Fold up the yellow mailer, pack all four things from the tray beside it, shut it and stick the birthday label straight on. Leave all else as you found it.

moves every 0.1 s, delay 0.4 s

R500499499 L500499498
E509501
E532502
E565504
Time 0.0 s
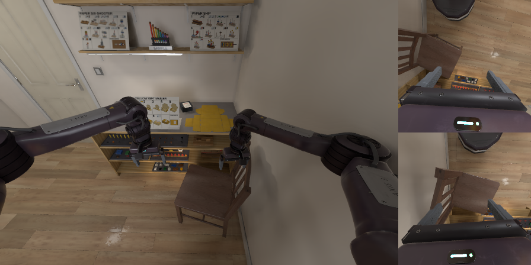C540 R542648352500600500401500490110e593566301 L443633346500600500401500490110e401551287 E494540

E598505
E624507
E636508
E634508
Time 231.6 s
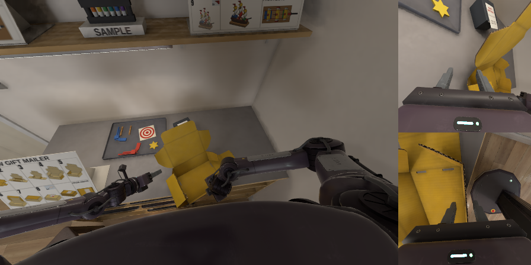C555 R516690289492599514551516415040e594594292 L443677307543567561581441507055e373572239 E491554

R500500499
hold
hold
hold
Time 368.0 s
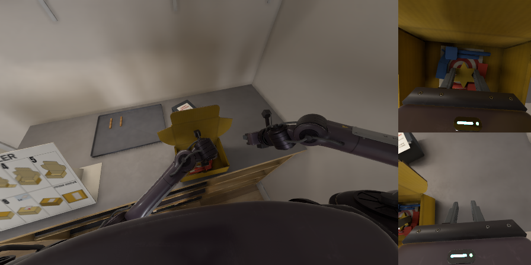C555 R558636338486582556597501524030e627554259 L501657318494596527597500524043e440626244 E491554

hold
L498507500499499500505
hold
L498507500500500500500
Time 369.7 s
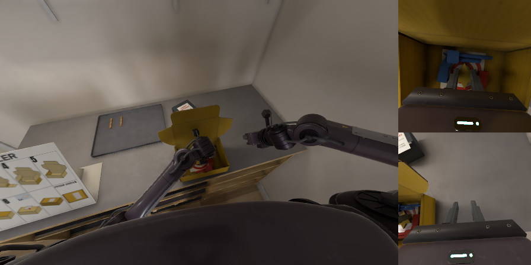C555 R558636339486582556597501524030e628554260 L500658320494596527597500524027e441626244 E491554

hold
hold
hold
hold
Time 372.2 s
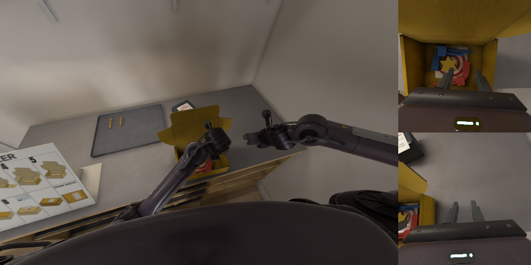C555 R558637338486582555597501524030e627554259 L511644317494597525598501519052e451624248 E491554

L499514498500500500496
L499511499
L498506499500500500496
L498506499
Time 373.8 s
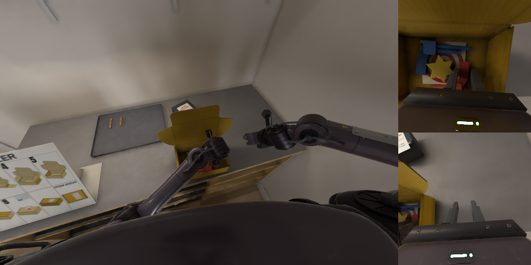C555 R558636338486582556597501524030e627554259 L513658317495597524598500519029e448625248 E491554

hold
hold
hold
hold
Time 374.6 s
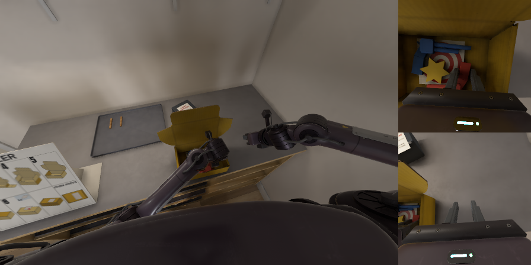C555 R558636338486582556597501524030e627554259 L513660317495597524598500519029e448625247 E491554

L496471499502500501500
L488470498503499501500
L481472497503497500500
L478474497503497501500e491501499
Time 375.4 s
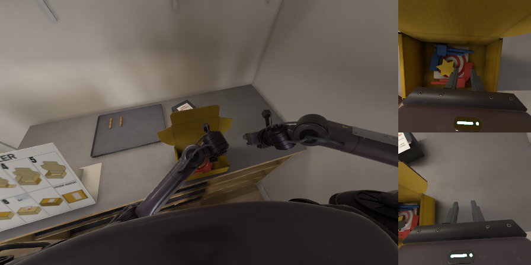C555 R558637338486582556597501524030e627554259 L507643317494596528598499522029e447625246 E491554

hold
hold
hold
hold
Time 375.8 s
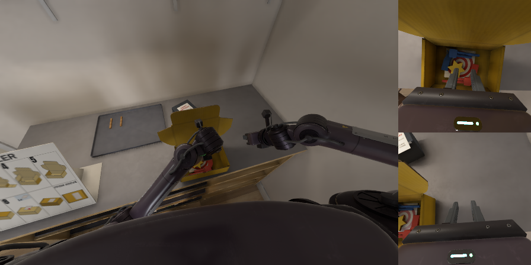C555 R558636338486582556597501524030e628554259 L503638316493595530597500524029e446625247 E491554

hold
R499500499e500497502 Le498495500
Re499495503 Le496491500
Re499494503 Le496489499
Re499493503 L499501499e496489499
Re499492503 Le495486499
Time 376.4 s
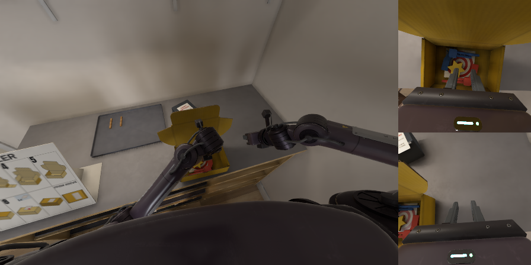C555 R558637338486582556597501524030e627554259 L503638316493595530597500524029e445625247 E491554

Re499491504 Le494484499
Re499490504 Le494483499
Re498490504 Le494482499
Re498490504 Le494480500
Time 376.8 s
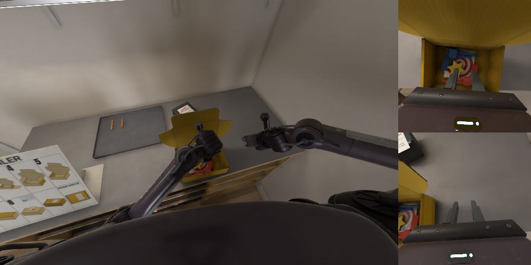C555 R557642338486582555597501524030e627556260 L503643316493595530597500524029e443625246 E491554

Re498490505 Le493479500
Re497491505 Le494479501
Re497491504 Le495479501
Re497491504 Le495479502
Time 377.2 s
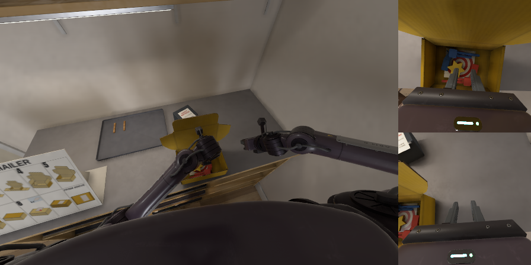C555 R558650338486582555597500524030e626559262 L503651316493595530597500524029e440624245 E491554

Re497491504 Le495479502
Re496492504 Le496479502
Re496492504 Le496478503
Re496492505 Le496478504
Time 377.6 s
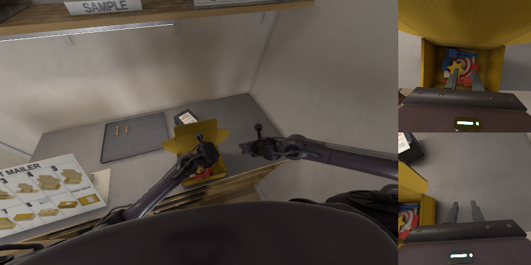C555 R558659338486582555597501524030e625564264 L503660316493595530597500524029e437624245 E491554

Re496492504 Le497479504
Re496493503 Le498482503
R499499498e497495503 Le499485503
Re497496502 L499498499e499488503
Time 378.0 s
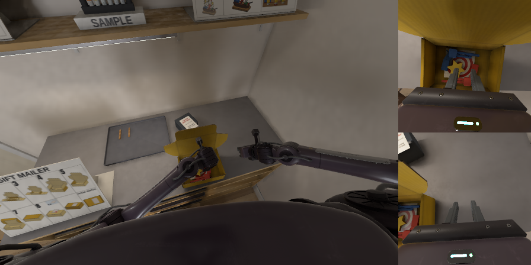C555 R558668338486582556597501524030e624569265 L503670316493595530597500524029e434624246 E491554

Le500491502
hold
Re499498501 Le500496501
hold
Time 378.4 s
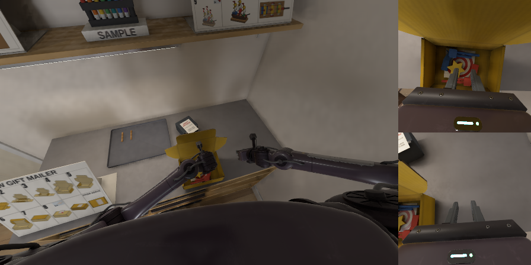C555 R558675338486582555597500524030e623573266 L503676316493595530597500524029e434625247 E491554

hold
hold
hold
hold
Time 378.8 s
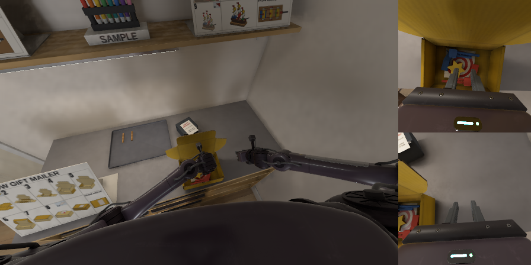C555 R558678338486582556597501524030e622575267 L503679316493595530597500524029e433624247 E491554

R499498500 L499499500 B499499500
R498498501 L498499501 B498498501
R497499501 L497499502 B496497502
R497499502 L496499503 B495496502
R496499503500501500500 L496499503501501500500 B494495503
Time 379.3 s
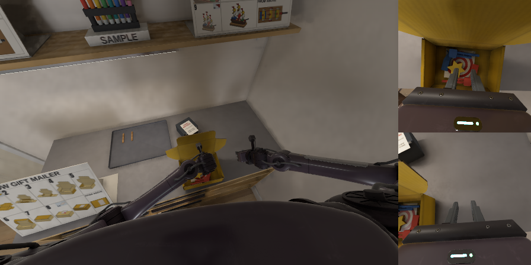C555 R558678338486582555597501524030e622575267 L503679316493595530597500524029e433624247 E491554

R495499503 L495499504 B493494503
R494498504 L494499506500501500500 B492493504
R494498505500501500500 L493499507 B491492504
R494499506 L493499507500501500500 B491492505
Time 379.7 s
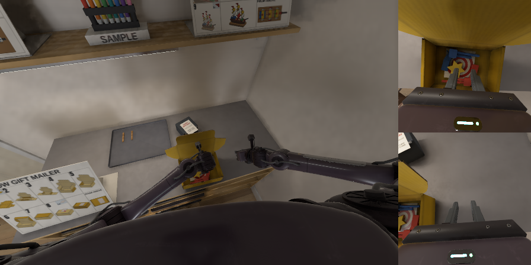C555 R556678340486582555597501523030e621576267 L501679318493595530597500523029e433624247 E491554

R494499506500501500500 L493499508 B490491505
R493499506 L492500508500501500500 B489491505
R492499506501501500500 L492499509 B488490505
R492499507 L492499509500501500500 B488490506
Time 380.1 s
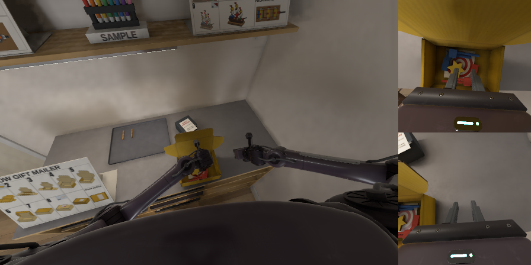C555 R554678342487582555597501522030e620578269 L499679321493595530598500522029e433624247 E491554

R492499507500501500500 L492499510501501500500 B488489506
R493499508500502500500 L492499510501501500500 B488489506
R493499508 L491499510500501500500 B488489506
R493499507500501500500 L492499509 B488490506
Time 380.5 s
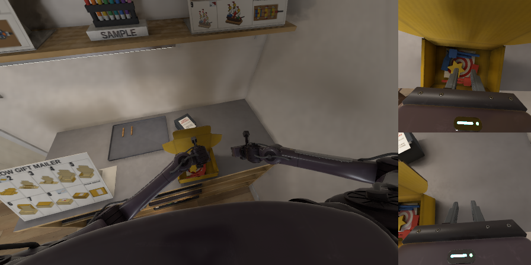C555 R552678345487582556598501521030e618580271 L496679325494595530598500521029e433624248 E491554

R493498507500501499500 L492499509500502500500 B488490505
R492498506500501499500 L492499509 B488490505
R493499507500501500500 L492499508 B489490505
R494499506500501500500 L493499508500501500500 B489491505
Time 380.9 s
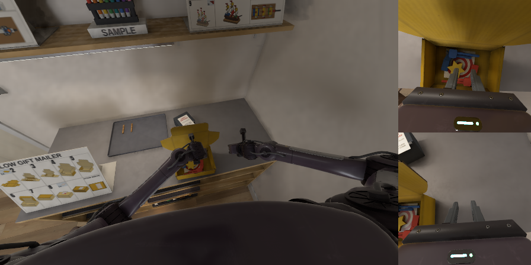C555 R549678349488582556598501519030e616583273 L492679330494595530598500519029e432624250 E491554

R494499506500501500500 L494500508 B490492505
R494499505500501500500 L494499507 B491492505
R495499505 L494499506501501499500 B492493504
R496499504 L495500505 B493494503
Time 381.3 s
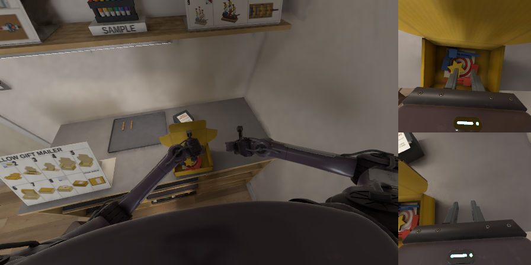C555 R546678353490582556598500518030e613586276 L489679334494595530598500517029e433623251 E491554

R496499503500501500500 L495499504 B494495503
R496499502 L496499503 B495496502
R497499502 L497499502 B496497502
L498499501500501500500 B497498501
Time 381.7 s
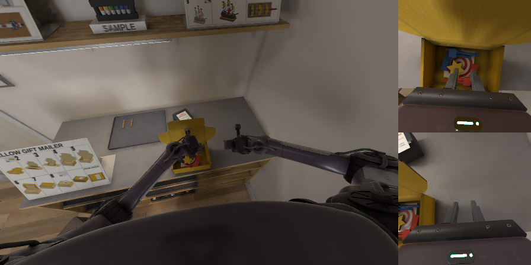C555 R544678355490582556599500516030e611587277 L487679338495595531599500516029e433623252 E491554

L499499501
R499499499 L499499500500500500500
hold
hold
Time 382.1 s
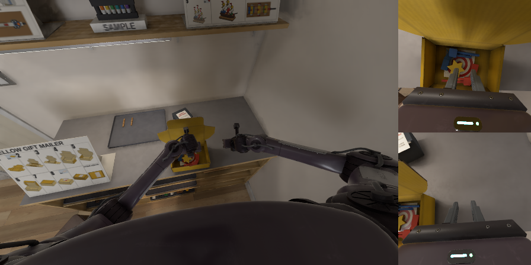C555 R543678357491582556599501516030e610589278 L486679339496595531599500515029e433623252 E491554

hold
hold
R500493500495503504506 L489499497501500499504
R501487502489506508500 L479499496503500499500
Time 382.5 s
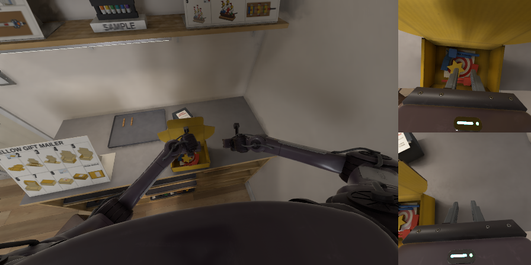C555 R543678356491582556599501516030e610589278 L486679340496595531599500515029e434622252 E491554

R501484503487507509500 L475499496503500499500
R500484502487507509500 L475498496503500498500
R501484502487508509500 L476498496503500498504
R503484502486508508500 L477498495503500499497
R503484502486507508500 L477498495503500499500
